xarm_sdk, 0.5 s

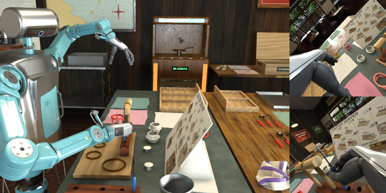R 464 -41 144, -2 97 -26, 100 2 0, 7, tips 15 35 124, 21 56 125, 4 57 125. L 411 349 353, 0 0 -100, -99 15 0, 96, tips 15 12 123, 21 -106 124, 4 -106 125. Base. Camera 567 -1133 601, -1 96 -28, 100 2 1
right.set_servo_cartesian([463.8, -41.0, 144.1, -179.7, -75.2, 90.9])
right.set_gripper_position(60)
right.move_thumb(15.1, 35.1, 123.7)
right.move_index(21.3, 56.4, 125.2)
right.move_middle(3.9, 57.4, 125.2)
left.set_servo_cartesian([410.9, 349.0, 353.1, 179.8, 0.0, -98.5])
left.set_gripper_position(850)
left.move_thumb(15.1, 12.0, 123.1)
left.move_index(21.2, -105.6, 124.2)
left.move_middle(4.1, -106.2, 125.3)
base.move(0.0, 0.0, 0.0)

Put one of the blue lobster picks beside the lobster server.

right.set_servo_cartesian([466.6, -40.5, 139.0, -182.9, -72.9, 94.0])
right.set_gripper_position(0)
right.move_thumb(17.0, 47.6, 119.6)
right.move_index(20.2, 49.1, 122.8)
right.move_middle(4.2, 53.4, 123.6)
base.move(0.1, 0.1, 0.0)
